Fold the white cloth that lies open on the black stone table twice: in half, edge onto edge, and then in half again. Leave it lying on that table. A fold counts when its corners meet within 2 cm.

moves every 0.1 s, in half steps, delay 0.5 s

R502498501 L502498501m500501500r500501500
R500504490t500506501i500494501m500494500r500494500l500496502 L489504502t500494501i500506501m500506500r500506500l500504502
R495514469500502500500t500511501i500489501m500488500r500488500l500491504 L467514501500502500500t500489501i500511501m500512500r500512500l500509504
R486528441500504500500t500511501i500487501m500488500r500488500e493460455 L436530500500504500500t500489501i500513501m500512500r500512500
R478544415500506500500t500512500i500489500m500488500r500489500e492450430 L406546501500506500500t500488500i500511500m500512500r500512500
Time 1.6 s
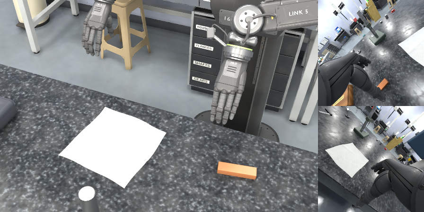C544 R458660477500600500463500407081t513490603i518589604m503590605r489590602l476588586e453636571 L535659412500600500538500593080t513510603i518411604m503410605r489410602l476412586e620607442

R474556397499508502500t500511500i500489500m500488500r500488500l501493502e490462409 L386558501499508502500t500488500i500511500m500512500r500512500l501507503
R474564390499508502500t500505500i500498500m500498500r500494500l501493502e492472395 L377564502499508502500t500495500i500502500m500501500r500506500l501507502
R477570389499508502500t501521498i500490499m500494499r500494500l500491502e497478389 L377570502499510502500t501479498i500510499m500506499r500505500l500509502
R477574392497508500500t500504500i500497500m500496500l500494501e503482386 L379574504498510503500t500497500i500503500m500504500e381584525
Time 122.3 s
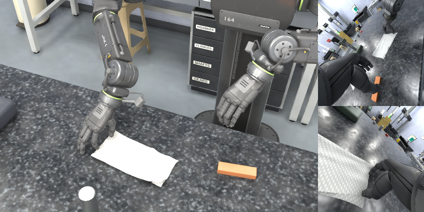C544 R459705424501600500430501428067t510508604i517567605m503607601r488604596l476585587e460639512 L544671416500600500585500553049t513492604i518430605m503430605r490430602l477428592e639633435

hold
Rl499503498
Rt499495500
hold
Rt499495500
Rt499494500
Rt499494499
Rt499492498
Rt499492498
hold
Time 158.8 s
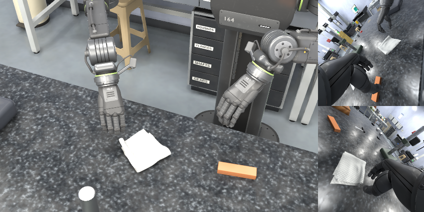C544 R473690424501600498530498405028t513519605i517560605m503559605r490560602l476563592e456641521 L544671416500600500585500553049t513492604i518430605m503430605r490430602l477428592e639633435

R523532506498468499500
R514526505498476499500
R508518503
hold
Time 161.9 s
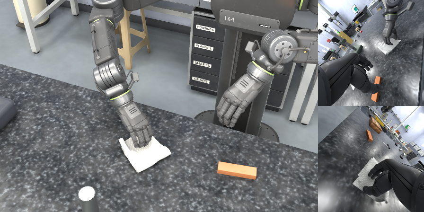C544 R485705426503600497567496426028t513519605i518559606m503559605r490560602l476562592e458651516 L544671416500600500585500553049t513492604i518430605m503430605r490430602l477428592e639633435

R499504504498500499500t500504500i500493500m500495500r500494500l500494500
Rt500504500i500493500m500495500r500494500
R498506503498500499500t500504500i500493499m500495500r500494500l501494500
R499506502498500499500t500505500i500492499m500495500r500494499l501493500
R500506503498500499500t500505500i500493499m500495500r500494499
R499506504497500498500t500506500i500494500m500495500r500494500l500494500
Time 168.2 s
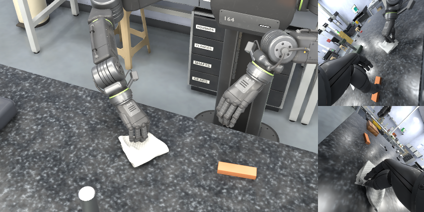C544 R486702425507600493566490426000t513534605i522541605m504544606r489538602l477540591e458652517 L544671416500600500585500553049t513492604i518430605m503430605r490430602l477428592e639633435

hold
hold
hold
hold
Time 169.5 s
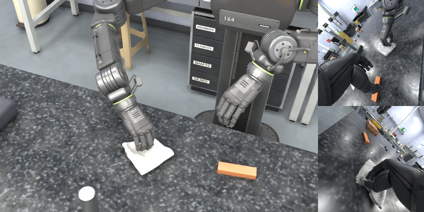C544 R489704421506600493566491426020t513524605i519555606m504557605r488554603l476558593e461653513 L544671416500600500585500553049t513492604i518430605m503430605r490430602l477428592e639633435

R504502498503500502500
R504504498
R504506498
R503506500502500501500
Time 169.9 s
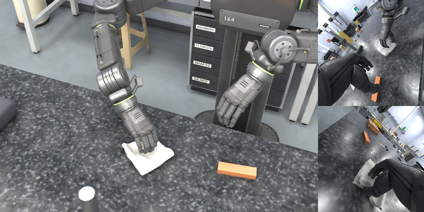C544 R489704421505600494567493426031t513517605i518561605m504561605r490561602l477562592e461653512 L544671416500600500585500553049t513492604i518430605m503430605r490430602l477428592e639633435

hold
hold
hold
R502500501
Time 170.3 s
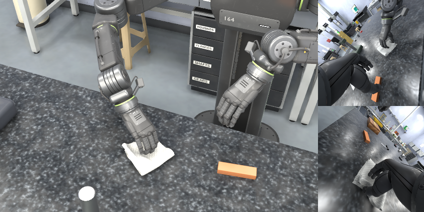C544 R489705420504600496567494426030t513518605i518560605m504561605r490561602l477562592e462653511 L544671416500600500585500553049t513492604i518430605m503430605r490430602l477428592e639633435

R502496501
R502490501498500499500
R502486501497500498500t500501500
R502486504
R502490504
hold
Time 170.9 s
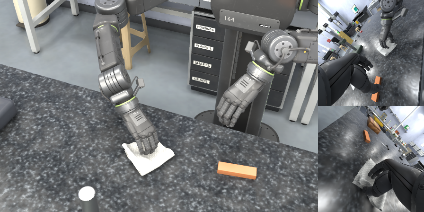C544 R489705420503600496567495426030t513518604i518560605m504560605r490561602l477562592e462653510 L544671416500600500585500553049t513492604i518430605m503430605r490430602l477428592e639633435

hold
hold
R499498504t500503500i500498500m500497500r500497500l500498500
R497498508498500499500t500505500i500496500m500495500r500495500l500495500
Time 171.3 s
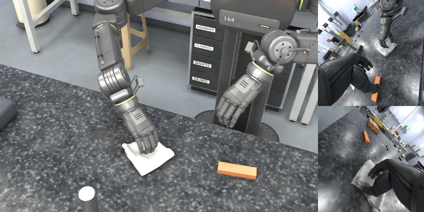C544 R489703420504600495567494426030t513518604i518560605m504561605r490561602l477562592e461652511 L544671416500600500585500553049t513492604i518430605m503430605r490430602l477428592e639633435

R495498511m500495500r500495500
R493498510t500504500i500496500m500495500r500495500l500495500
R496500509t500501500i500498500m500499500
R498500506t500505499i500498500m500499500
Rt500501500m500499500
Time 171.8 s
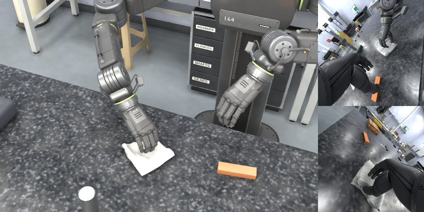C544 R489703420505600495567493426025t513521604i518559605m504558605r490559602l477560592e461652512 L544671416500600500585500553049t513492604i518430605m503430605r490430602l477428592e639633435

Rt500504499i500498500
Rt501511497i500494499m500496499
Rt500502500i500499500m500499500
Rt499497501
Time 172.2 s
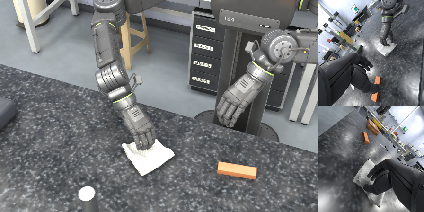C544 R488703422505600494567493426018t513524604i518555605m504555605r490554602l477556592e460652513 L544671416500600500585500553049t513492604i518430605m503430605r490430602l477428592e639633435

hold
hold
R502496501495500496500t500496500i500503500m500503500r500502500l500502500
R503496500492500494500
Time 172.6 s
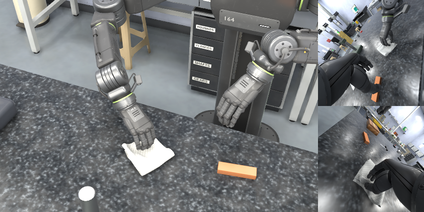C544 R488703422505600495567493426007t514532603i518551605m504552605r490554602l477556592e460652513 L544671416500600500585500553049t513492604i518430605m503430605r490430602l477428592e639633435

R504496501488500489500r500502500
R504498501488500489500
hold
hold
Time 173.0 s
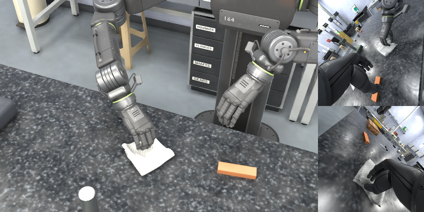C544 R488703422505600494567492426015t512526604i518553605m504553605r490554602l477556592e460653513 L544671416500600500585500553049t513492604i518430605m503430605r490430602l477428592e639633435

R502498501497500498500
hold
hold
hold
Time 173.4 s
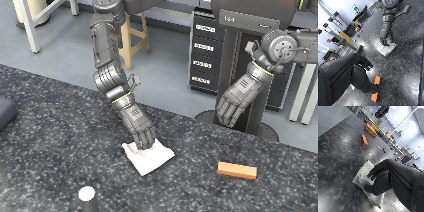C544 R489703421510599489566485427020t512523604i518556605m504555605r490556602l477557592e460654515 L544671416500600500585500553049t513492604i518430605m503430605r490430602l477428592e639633435

hold
R503500502
R503502502
R503504502
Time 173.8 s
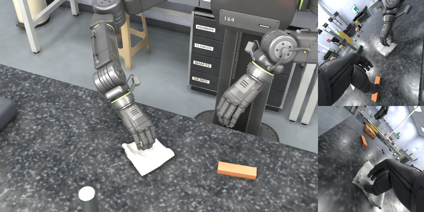C544 R489703421512598487566483427020t512523604i518556605m504555605r490556602l477557592e460655516 L544671416500600500585500553049t513492604i518430605m503430605r490430602l477428592e639633435

R503504502
R503506502
hold
R502506501
R502504501
R502506501
R502504501
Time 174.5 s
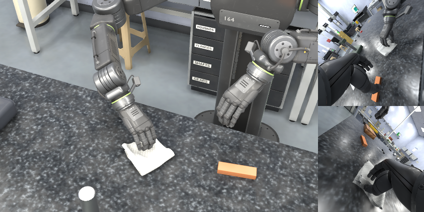C544 R489703421512598487566483427020t512523604i518556605m504555605r490556602l477557592e460656516 L544671416500600500585500553049t513492604i518430605m503430605r490430602l477428592e639633435

Rt500499501
hold
Rt500498501
hold
